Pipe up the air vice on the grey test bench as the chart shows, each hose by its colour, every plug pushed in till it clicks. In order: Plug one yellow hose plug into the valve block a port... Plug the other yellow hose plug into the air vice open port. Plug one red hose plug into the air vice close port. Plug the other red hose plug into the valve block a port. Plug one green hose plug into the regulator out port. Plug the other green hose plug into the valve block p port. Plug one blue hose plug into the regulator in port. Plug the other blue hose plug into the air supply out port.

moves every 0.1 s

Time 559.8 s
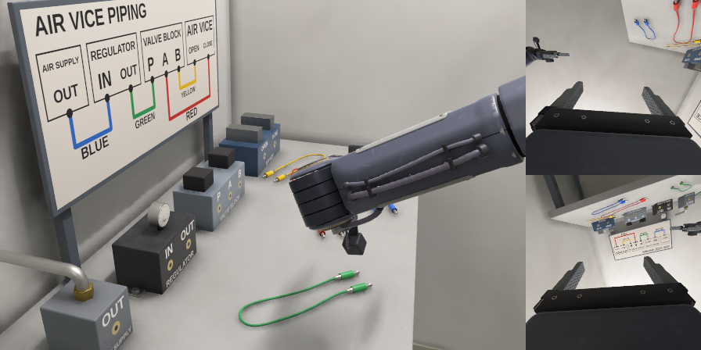C524 R677571475408518534463484409110e704514398 L551570424554517583416515552110e579519346

L501499500
B502499503
B506496512
R501500500 L500500500 B512492525
B518488538
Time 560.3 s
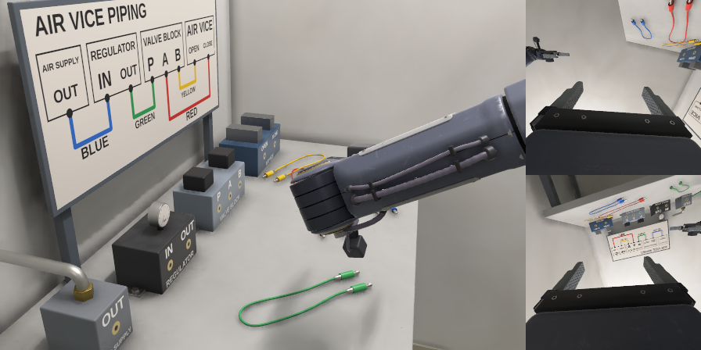C524 R672571479406518530467484407110e703514403 L549570422550517585413515548110e580519346

B524485549
B529482560
B533480566
B536478573
B539477579
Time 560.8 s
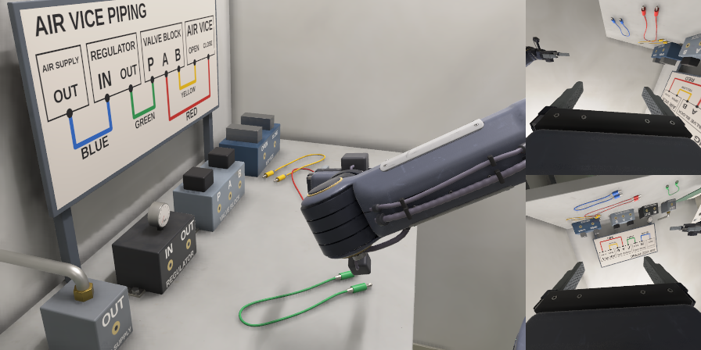C524 R647571499402518508489484402110e695514429 L540570415529517594405515527110e587519348

B540476580
B541476582
B540477579
B537478576
B533479568
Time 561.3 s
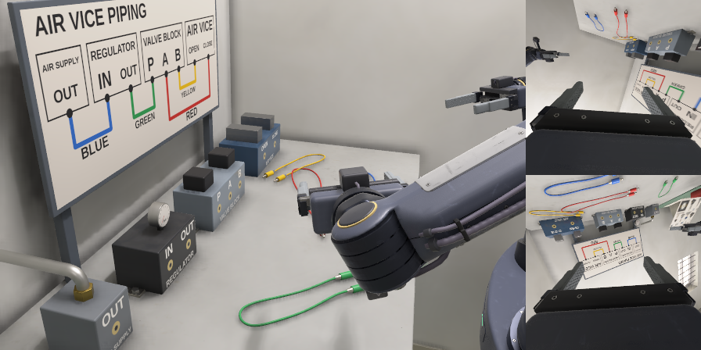C524 R611571514404518480517484403110e676514460 L531570404502517599401515500110e595519352

B530481561
B525484551
B519489538
B513492527
B507496514
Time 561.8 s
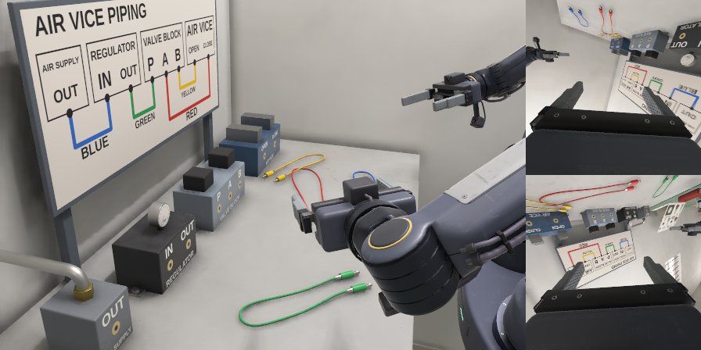C524 R590571517408518466531484406110e661514475 L527570396487517598402515485110e599519355

hold
hold
hold
hold
hold
R501497500 L501497500
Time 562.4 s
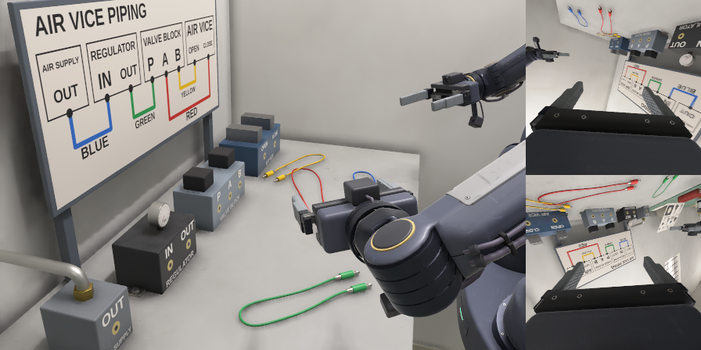C524 R590571517408518466531484406110e660514476 L528570396487517598402515485110e599519355

R501492500e500493500 L501492500e500493500
R501486500e500485501 L501485500e499485500
R501480500e500479501 L500479500e499479500
R501475500e501479498 L501475500e501478500
R500472500e501479496 L501473500e503477501
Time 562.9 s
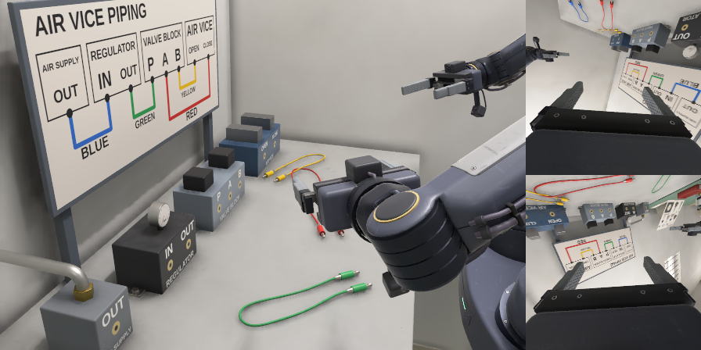C524 R590563517408518466531484406110e660507475 L528562396487517598402515485110e600511356

R500475500e500479498 L501475500e501478501
R501477501e500478500 L500477501e500478500
R501478501e500478501 L500478500e500478500
R501478500e500478500 L501478500e500478500
R501479500e500478500 L501478500e500478500
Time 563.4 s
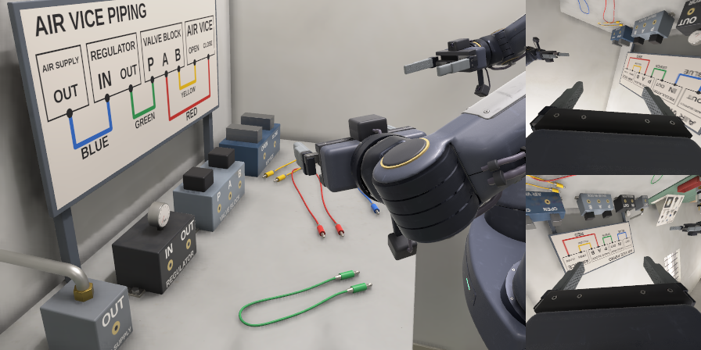C524 R590550517408518466531484406110e660495475 L528550396487517598402515485110e600500356

R501479500e500478500 L501478500e500478500
R500478500e500478500 L501478500e500479500
R500478500e500478500 L501478501e500478500
R501478500e500478500 L501478500e500478500
R501478500e500478501 L501478500e499478500
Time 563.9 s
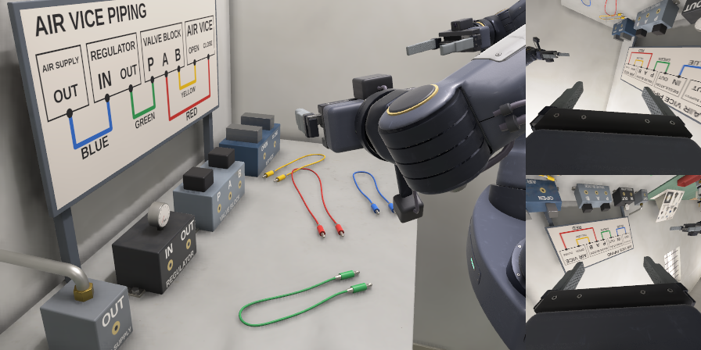C524 R590539517408518466531484406110e660484475 L528538396487517598402515485110e600489356

R501481500e499477502 L500481500e498479499
R501487500e498480506 L500487500e497482498
Re499488504 L500493500
hold
hold
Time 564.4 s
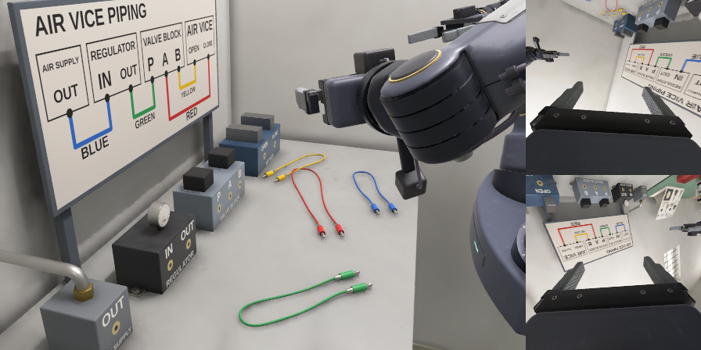C524 R590534517408518466531484406110e660477476 L527533396487517598402515485110e599482355

hold
hold
R499501503504498500497 L502503500497501504496
R498505506509494500487 L502509500493502508485
R495512511518489501500 L503519500488504515500
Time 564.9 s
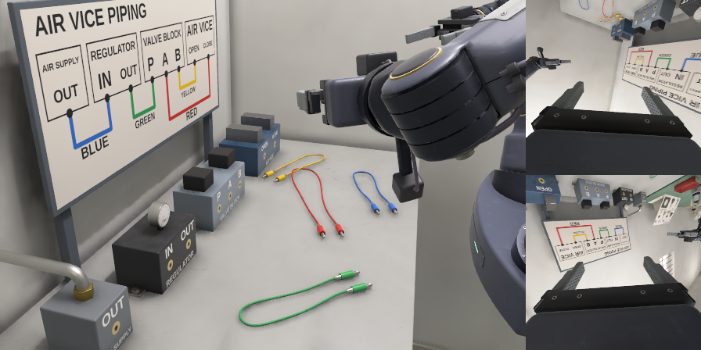C524 R589535518410521463536492407110e660477479 L528535396488522597401506486100e600482356

R492518515525484502476 L503526499483507521474
R488522519530481503500 L504532496479510526500
R486524519531479503477 L504532493478511528488
R484526519532478504500 L504532490477514529500
R484526517531477505490 L503529489478515528489
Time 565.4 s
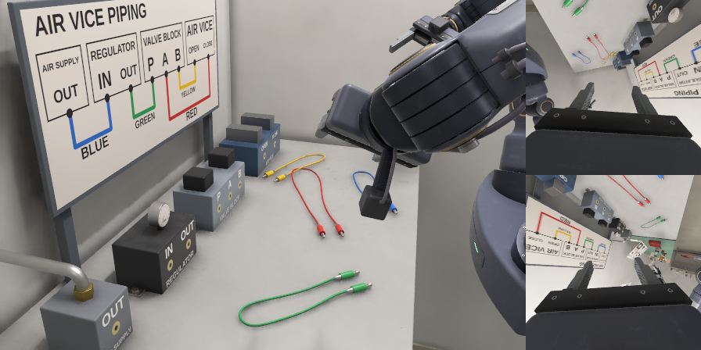C524 R582548528424541449565540435069e657478499 L529552393488550586410459512063e601481356

R481528517530476507500 L502528487478517527500
R479528516529475508491 L502526485478518526488
R476529515530474508500 L501524483478521526500
R476527513528474508490 L500521483479522525489
R474527512527473509500 L500520481479523524500
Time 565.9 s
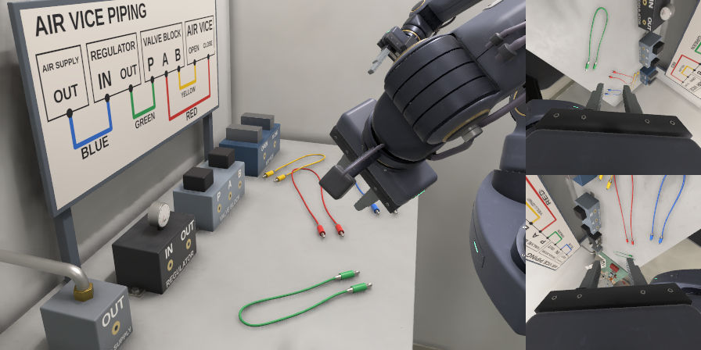C524 R570563536443560443573568498047e648484518 L529565385486574566449438559035e603480357

R474526511525473509492 L499517481480523523491
R472526509525473509500 L498515480480524522500
R471526507524472509490 L497513480480525521500
R469526506524470510500 L496512480479526520500
R467526505524469510496 L495510480479527519500
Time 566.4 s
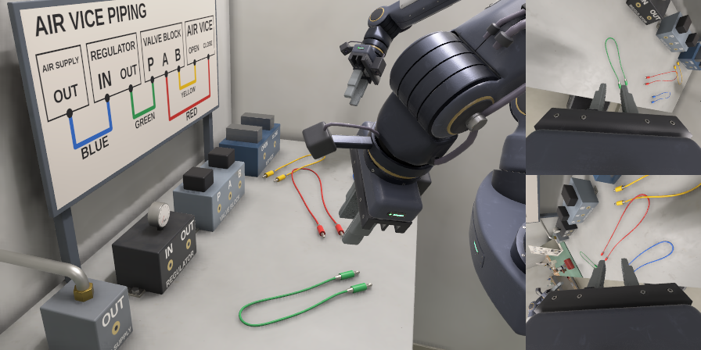C524 R555577540460575447545566560025e635492531 L527572375480587544504456590026e605480358

R466524503523470510500 L495507480480527518500
R464523501522469510500 L494506480480528518497
R465522499521469510500 L493504482481526516497
R463522497521468510500 L493503484482524514500
R462521494520468510500 L495501488487518510500
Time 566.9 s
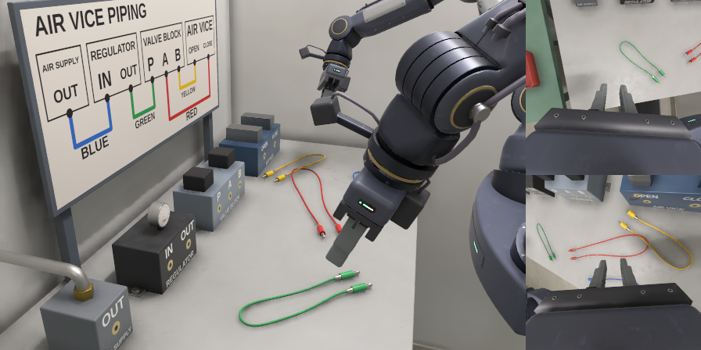C524 R536589540472587460490539592025e619502537 L524575366470592525554494584023e607479359

R461521492520467510500e466521503 L498500493492511506500
R461520490520467509500 L500499497496505503500
R462520489519468509500
R467522489516473507500
R474528490512478506500 L501500499
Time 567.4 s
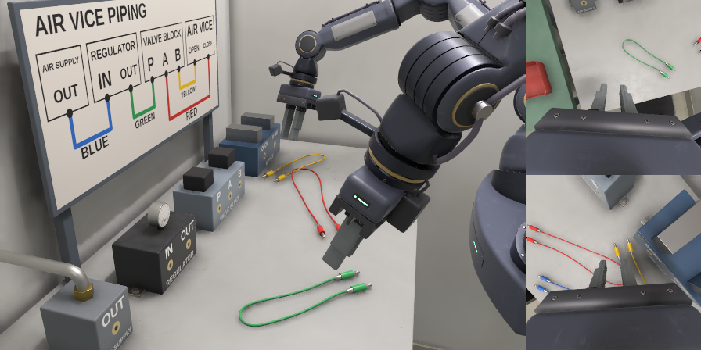C524 R516600535477594475438506578025e602512536 L523575365468592523560500580023e608479359

R484535494508486504500
R494538497504494502500
R499530499
R501520500 L501499500
R501508500
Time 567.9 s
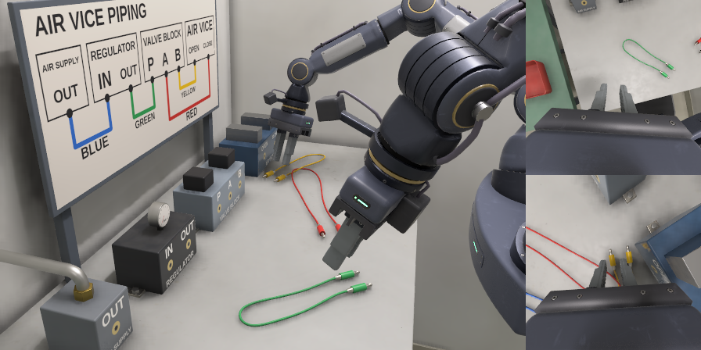C524 R513615534477595478431500572025e594521537 L523575365468592523559500581023e608479359

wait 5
R502499500 L502499500
hold
hold
hold
R501507499500496500500 L501499499
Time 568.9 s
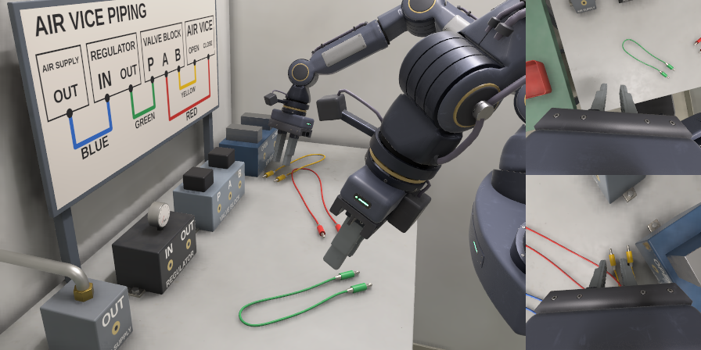C524 R513615534477595478431500573025e595521537 L523575365468592523559500580023e608479359

R501515498500492500500
R501520498500491500500
R501518499500492501500
R501515498500495501500
R501512499
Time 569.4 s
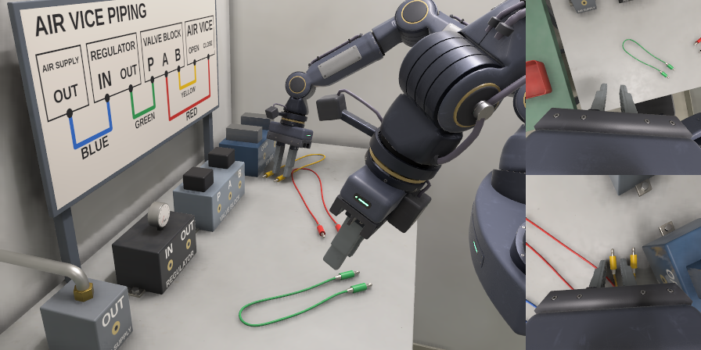C524 R514624533480595475423500563025e592528539 L523575365468592523559500580023e608479359

R501507500501499500500
R501504501501500500475
R501501500500500500500
hold
hold
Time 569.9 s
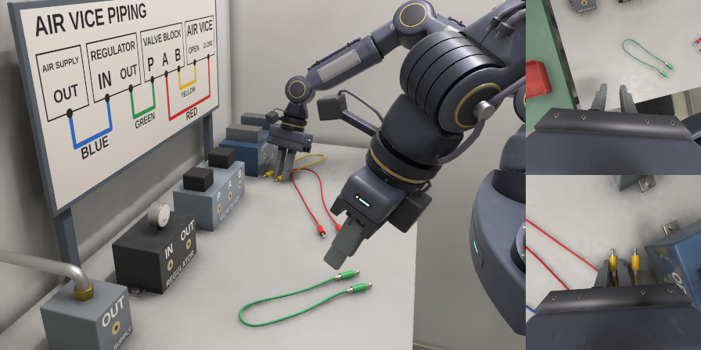C524 R514626533480595475422500563012e592529539 L523575365468592523559500580023e608479359

hold
hold
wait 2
R501494498
R500487496
R500473492
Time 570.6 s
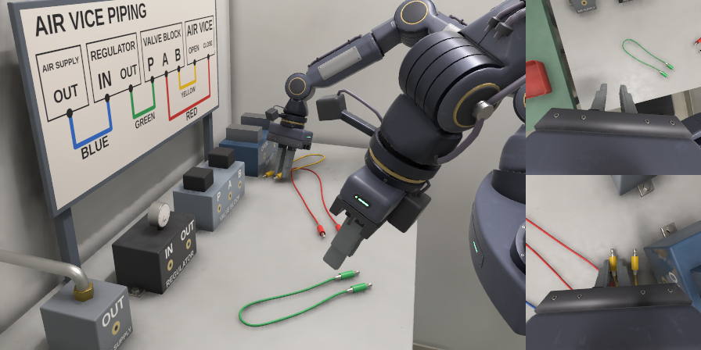C524 R513623532480595475422500563012e592528539 L523575365468592523559500580023e608479359

R500464487500502500500
R499464479500509500500
R498471474499518499500
R496482469498527499500
R496492467498534499500
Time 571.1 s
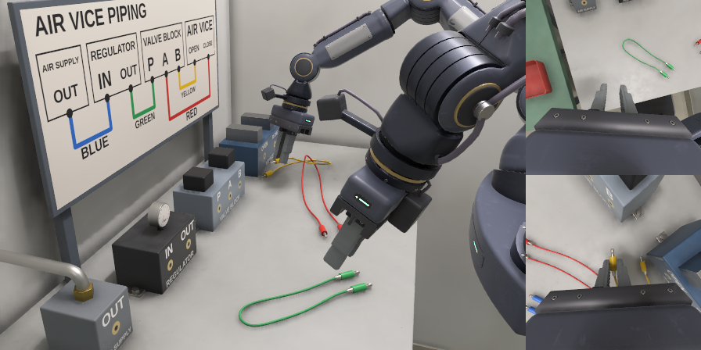C524 R512609520474595481444502583012e594514531 L523575365468592523559500581023e608479359

R497499465498538499500
R497499464498541499500
R497500466498540500500
R496501468498538500500
R492505474498533500500
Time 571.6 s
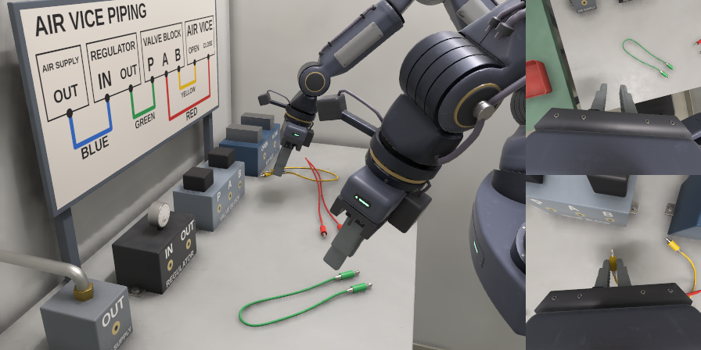C524 R510610503468595498509505599012e588503508 L523575365468592523559500581023e608479359

R488509481498526500500
R482514492499516500500
R479516501499508501500
R483514505
R488510504
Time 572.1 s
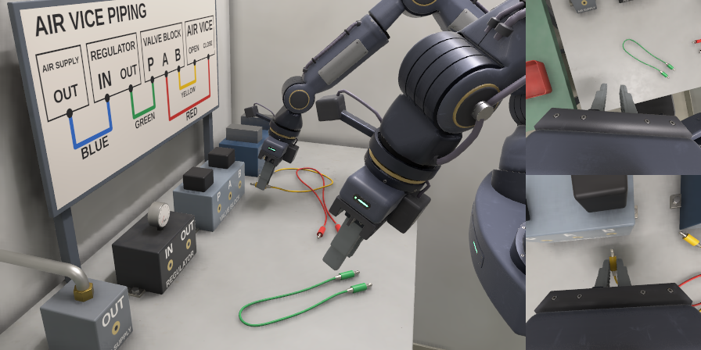C524 R500617500467595503530507595012e579509497 L523575365468592523559500580023e608479359

R495504502
hold
hold
R496499502
R492499504
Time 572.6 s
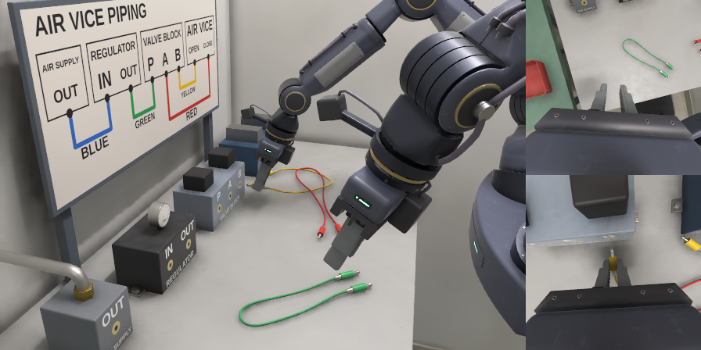C524 R498618501467594503529507595012e578511497 L523575364468592523559500581023e608479359

R490500504500500499500
R491499504
R491498503
R492499503
R491499503500500501500
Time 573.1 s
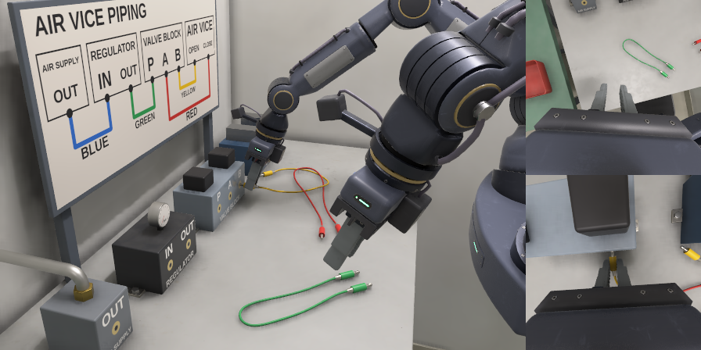C524 R494618503469595503530507595012e575515498 L523575365468592523559500580023e608479359

R489497504501500503500
R488497504
R488497504
R488497504
R491497503
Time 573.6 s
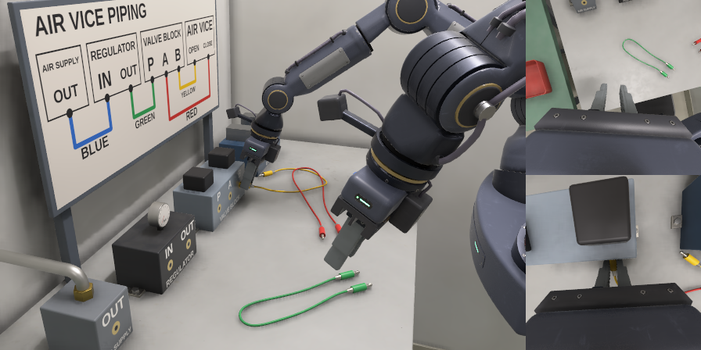C524 R492618503469595503530506595012e573517498 L523575365468592523559500580023e608479359

R498497501500500503500
R502498500500500502500
R503498499
hold
hold
R503498499500500500512
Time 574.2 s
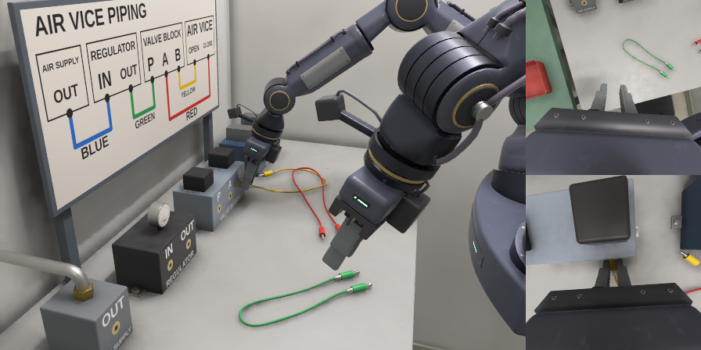C524 R492618503468595503530507595012e574516498 L523575365468592523559500581023e608479359

hold
hold
hold
hold
hold
hold
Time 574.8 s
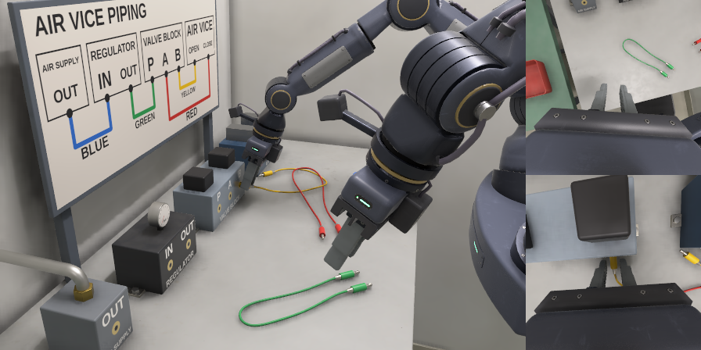C524 R492618503468595503530507595024e574516498 L523575364468592523559500581023e608479359

hold
hold
R503494500
R506487499
R512479501500498500500
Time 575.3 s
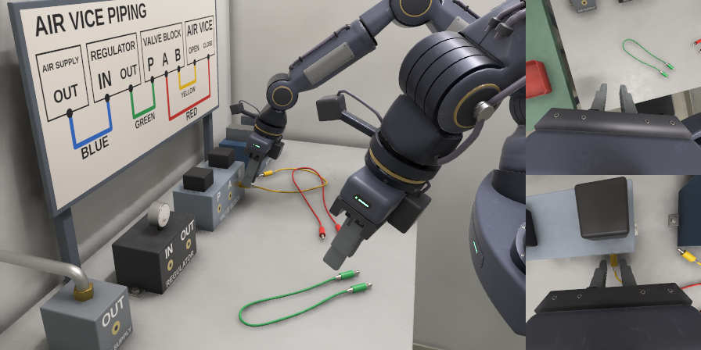C524 R493615503468595503530507595024e575514498 L523575365468592523559500580023e608479359

R517475505501494500500
R520477518502487500500
R521485532504480500500
R522495546505473501500
R522502552505469502500
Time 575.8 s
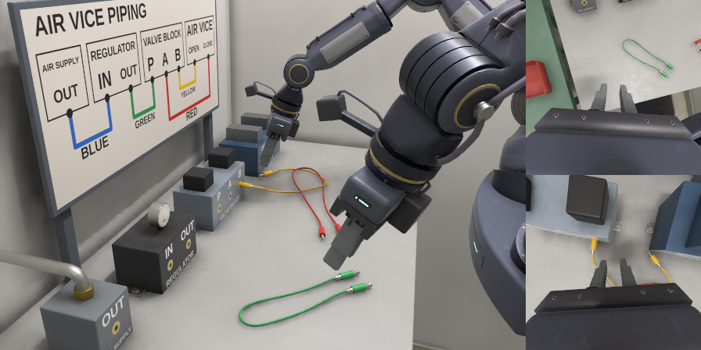C524 R503607517467594498497501600024e586506510 L523575365469592523559500580023e608479359

R521506558505467502500
R520507555505468503500
R515510547504475503500
R511513539503482502500
R505513525501490501500
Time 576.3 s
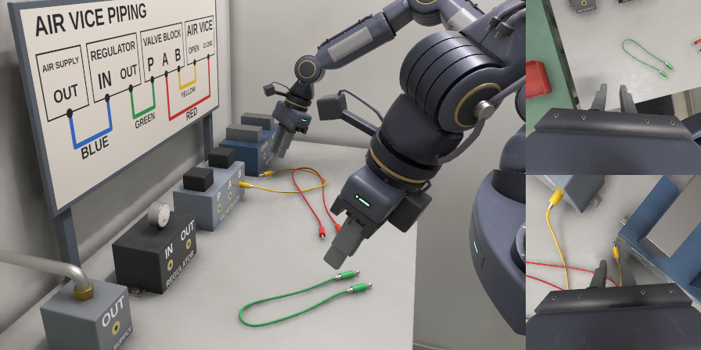C524 R511613541466593490455493589024e596515534 L523575365468592523559500580023e608479359

R503510513
R501505505
hold
hold
hold
R497507497500499500495
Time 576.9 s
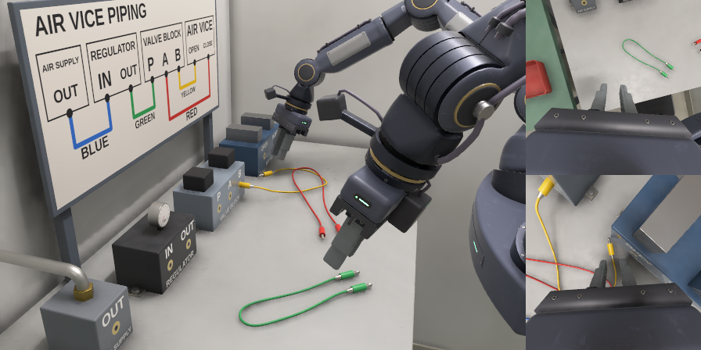C524 R511615544466593489454493588024e596518536 L523575365468592523559500580023e608479359

R493516495500498500500
R491520493
R491518494501499501500
R494515495
R496513497
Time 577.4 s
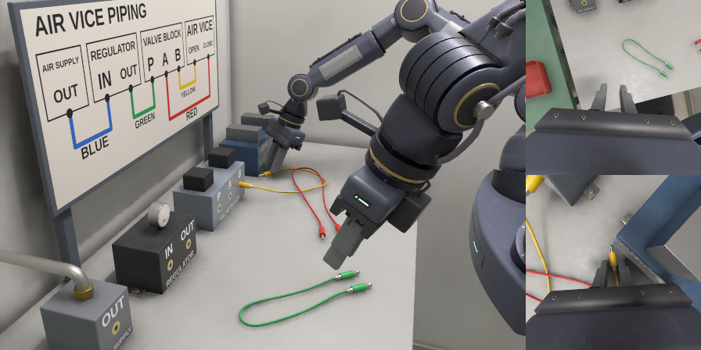C524 R507624541465593489452493587019e591525536 L523575365468592523559500580023e608479359

R498507499500500500500
R499504499500500500481
R500501499
hold
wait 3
R504498500
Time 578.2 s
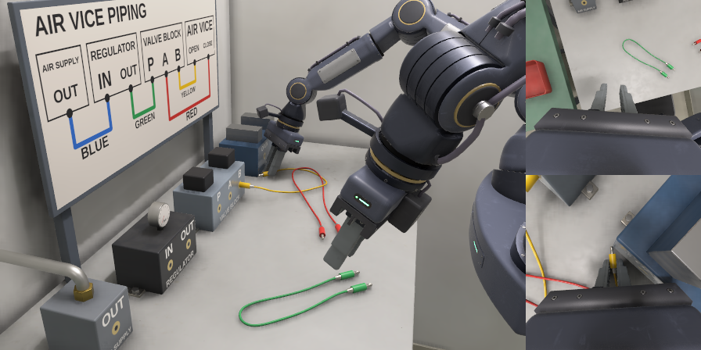C524 R506626541465593489452492587012e590526536 L523575365468592523559500580023e608479359

R507496502500501500500
R511491505500505500500
R515488507500512500500
R516486507500522500500
R516487506500531500500
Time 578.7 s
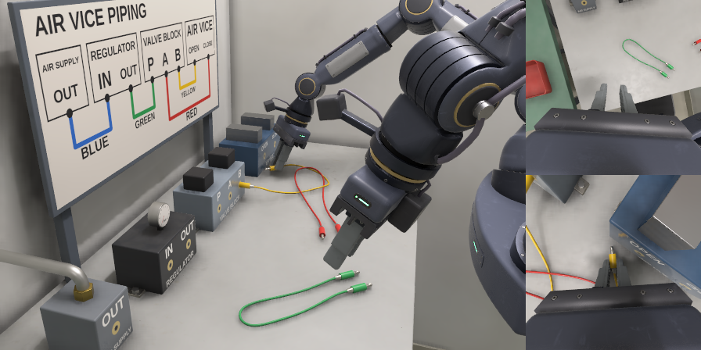C524 R512622543464593495468493594012e593518534 L523575365468592523559500581023e608479359

R515487506500536500500
R514488507500538500500
R509491507500532500500
R503494506500524500500
R499498504500515500500
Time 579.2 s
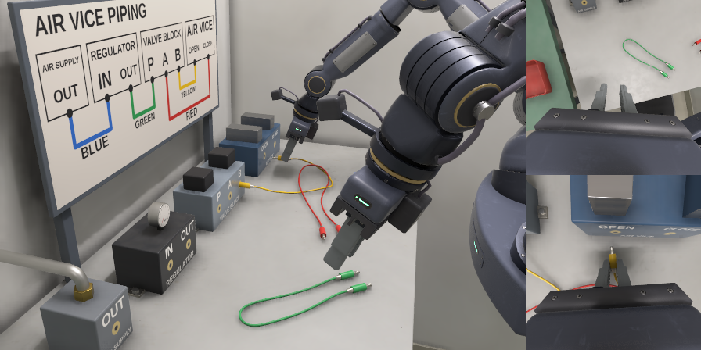C524 R516617547467593515523493597012e589508518 L523575365468592523559500581023e608479359

R497500503500507500500
R498500501
R499499501
R500499500500500500500
hold
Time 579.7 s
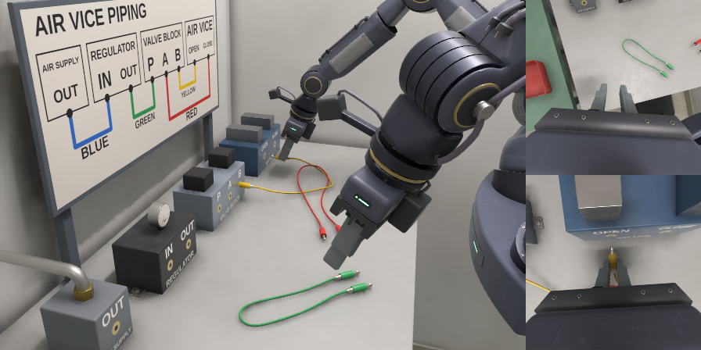C524 R515617547468593517530493595012e587508516 L523575365468592523559500580023e608479359

hold
R497500501
R492500503
R490500504
R491499503
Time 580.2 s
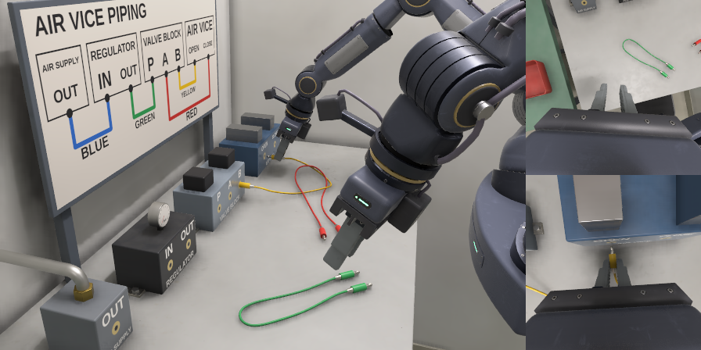C524 R512617549468593517530493595012e586510517 L523575365468592523559500581023e608479359

R492499502
R491499502
R491499503
R489498503501500502500
R488498504
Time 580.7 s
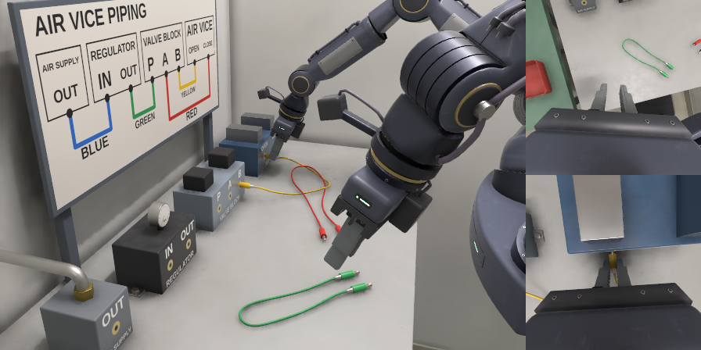C524 R509617550469593517530492595012e584513517 L523575365468592523559500580023e608479359

R488497504
R488497504
R491497503
R498498501500500503500
R502498500500500502500
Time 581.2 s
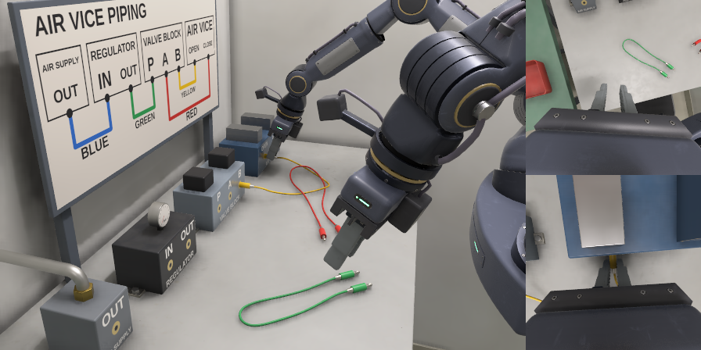C524 R507617550469594517530493595012e583515517 L523575365468592523559500580023e608479359

R503498499
hold
hold
R502498499500500500512
hold
hold
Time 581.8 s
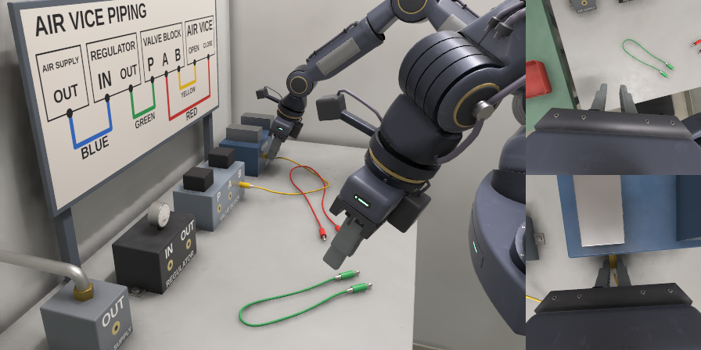C524 R507617550468593517530493595012e583514517 L523575365468592523559500581023e608479359

hold
hold
hold
hold
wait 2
R504494499
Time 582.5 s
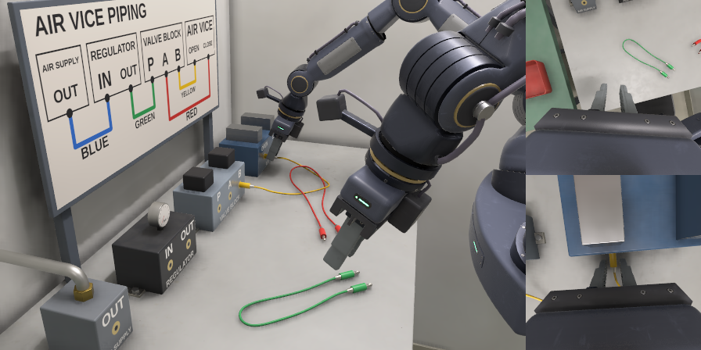C524 R508617550469593517530493595024e584513517 L523575365468592523559500580023e608479359

R507487498
R512478493500497500500
R515473486500493500500
R516476473499485500500
R515483461499477500500
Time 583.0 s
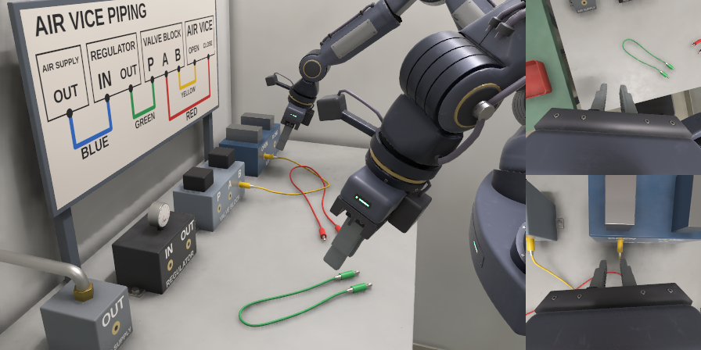C524 R514607541466593512516493599024e591504516 L523575365468592523559500580023e608479359

R514491448499468499500
R514497442499464499500
R514499439498462499500
R513500442498463499500
R514500441498461498500
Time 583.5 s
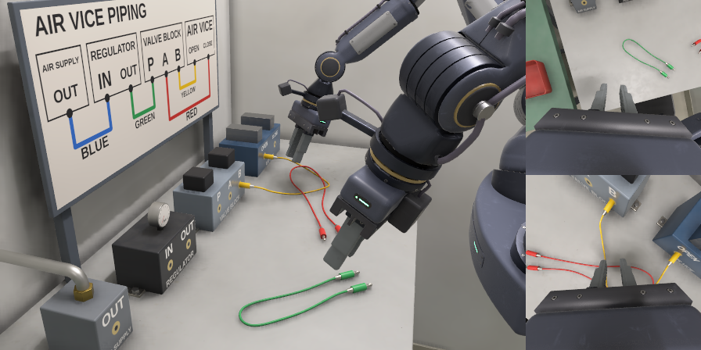C524 R520605512468594488454495589024e600500521 L523575365468592523559500580023e608479359

R515500439499461498500
R515499440499461498500
R515499442499463498500
R515500443499463498500
R517501441499461498500
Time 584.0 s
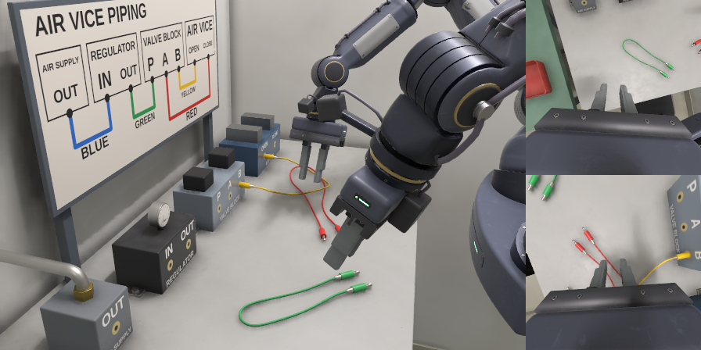C524 R528605482486595471408498539024e596503522 L523575365468592523559500580023e608479359

R515503446499464499500
R514507453500468499500
R510514466500477499500
R507520478500486499500
R504520491500494500500
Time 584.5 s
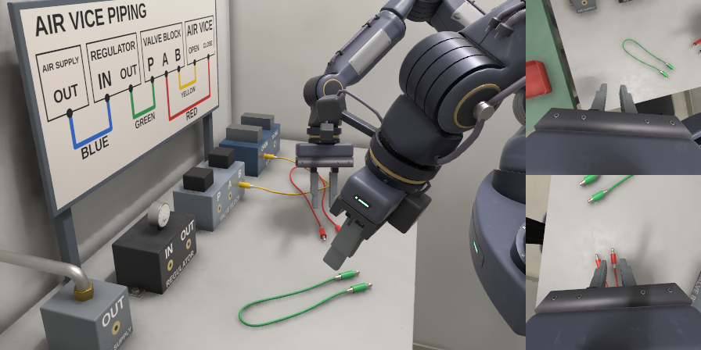C524 R533612463502595468400500497024e586511517 L523575365468592523559500581023e608479359

R502515498500498500500
R502508500
hold
R501500500
hold
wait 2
